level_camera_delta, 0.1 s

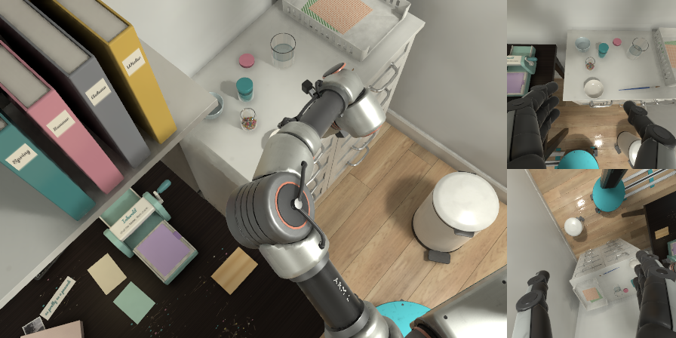R 494 669 543, 0 100 0, -88 0 -47, 126, tips 0 -75 145, 23 74 147, 0 74 147, -23 74 147. L 66 990 570, -40 80 44, 74 0 67, 99, tips 0 59 145, 23 -58 147, 0 -58 147, -23 -58 147. Base. Camera 1293, -5 91 41, 100 6 0

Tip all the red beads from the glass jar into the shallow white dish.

R500500500r500500500 L484538529511495510500t500500501i500500500m500500500r500500500 B500500500
